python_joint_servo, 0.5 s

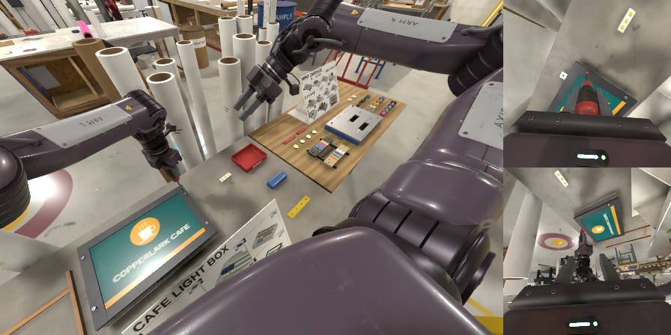R joints -26 115 34 101 -46 53 67, 511 -248 1310, 16 69 -71, -97 23 0, 47. L joints 103 -6 -125 50 -69 32 -83, 602 4 1085, 0 0 -100, -79 -61 0, 29. Torso joints 878. Base. Head -32 50. Camera 122 -44 1584, 54 -34 -77, -53 -85 0
right.servo_j([-0.456, 2.015, 0.597, 1.762, -0.798, 0.922, 1.167])
right.gripper.move(0.047)
left.servo_j([1.799, -0.111, -2.178, 0.877, -1.203, 0.566, -1.454])
left.gripper.move(0.029)
torso.move(0.878)
base.move(0.000, 0.000, 0.000)
head.move(-0.557, 0.879)

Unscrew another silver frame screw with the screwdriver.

right.servo_j([-0.454, 2.018, 0.598, 1.760, -0.800, 0.926, 1.167])
left.servo_j([1.744, -0.101, -2.058, 0.808, -1.306, 0.468, -0.566])
left.gripper.move(0.000)
torso.move(0.876)
